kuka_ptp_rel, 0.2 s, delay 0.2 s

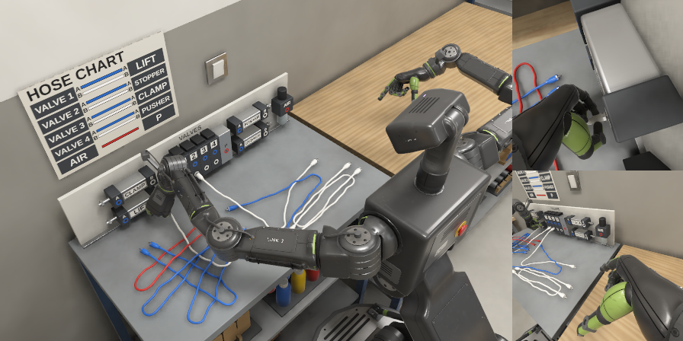R joints 60 100 -53 96 143 -69 -10, 365 -402 204, -17 65 -74, 97 26 0, 72, tips 15 -12 123, 15 105 124, 6 44 74, -10 40 66, -21 39 59. L joints 79 37 -71 51 57 -83 119, 673 376 44, 38 -36 -85, 8 -90 42, 2, tips 16 -34 106, 19 -58 107, 7 -45 63, -10 -43 55, -22 -42 51. Torso joints 377. Base. Camera -284 783 1147, 55 -46 -70, -67 -74 -4

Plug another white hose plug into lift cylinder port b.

R: PTP_REL {A1 -0.01, A2 -0.06, A3 0.03, A4 -0.01, A5 -0.06, A6 0.00, A7 0.06}
L: PTP_REL {A1 0.32, A2 -1.23, A3 0.05, A4 -2.40, A5 -0.12, A6 0.57, A7 -1.01}
L: GRIP(0.0)
